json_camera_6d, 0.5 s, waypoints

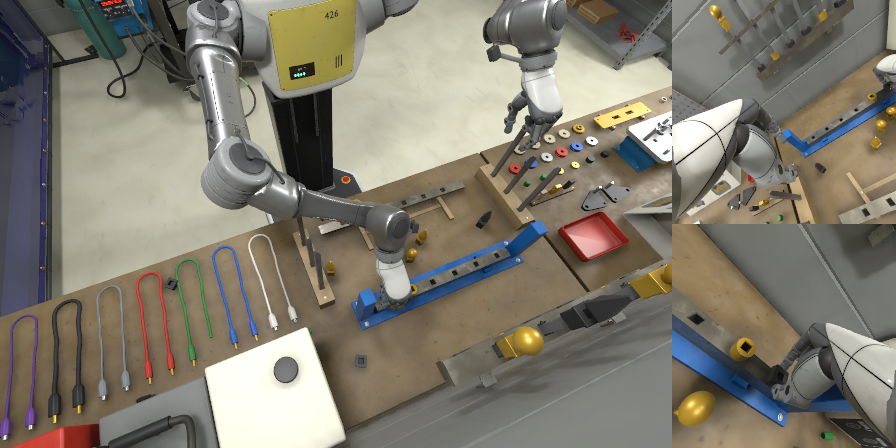R 135 194 866, -19 54 82, 37 81 -45, 13, tips 15 30 134, 17 70 136, 7 49 68, -11 46 60. L 414 -200 763, 0 47 88, -38 -82 44, 24, tips 14 -22 134, 16 -79 135, 7 -47 80, -11 -44 71. Base. Camera 1727, 0 -47 -88
{"right": {"position": [0.135, 0.194, 0.866], "rotation": [0.911, -0.216, 0.351, 0.368, 0.812, -0.453], "gripper": 0.013, "thumb": [0.015, 0.030, 0.134], "index": [0.017, 0.070, 0.136], "middle": [0.007, 0.049, 0.068], "ring": [-0.011, 0.046, 0.060]}, "left": {"position": [0.414, -0.200, 0.763], "rotation": [-0.926, 0.333, -0.177, -0.377, -0.815, 0.439], "gripper": 0.024, "thumb": [0.014, -0.022, 0.134], "index": [0.016, -0.079, 0.135], "middle": [0.007, -0.047, 0.080], "ring": [-0.011, -0.044, 0.071]}, "base": [0.000, 0.000, 0.000]}

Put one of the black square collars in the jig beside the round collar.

{"right": {"position": [0.135, 0.200, 0.874], "rotation": [0.913, -0.213, 0.349, 0.369, 0.797, -0.478], "gripper": 0.000, "thumb": [0.016, 0.042, 0.131], "index": [0.018, 0.058, 0.132], "middle": [0.007, 0.049, 0.068], "ring": [-0.011, 0.046, 0.060]}, "left": {"position": [0.414, -0.200, 0.763], "rotation": [-0.926, 0.333, -0.177, -0.377, -0.815, 0.440], "gripper": 0.024, "thumb": [0.014, -0.022, 0.134], "index": [0.016, -0.079, 0.135], "middle": [0.007, -0.047, 0.080], "ring": [-0.011, -0.044, 0.071]}, "base": [0.000, 0.000, 0.000]}
